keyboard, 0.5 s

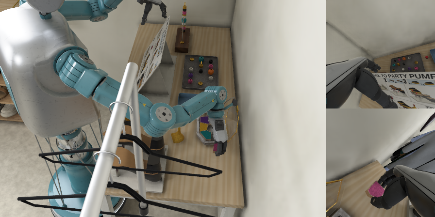R 224 989 742, 0 100 0, 8 0 -100, 37, tips 15 20 124, 22 73 126, 4 72 125. L -41 719 1277, 0 100 0, -83 0 -56, 96, tips 15 12 123, 21 -106 124, 4 -106 125. Base. Camera 1064, 0 72 70, 100 0 0

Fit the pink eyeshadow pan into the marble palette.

R> d7 f12 w85 q4 x15
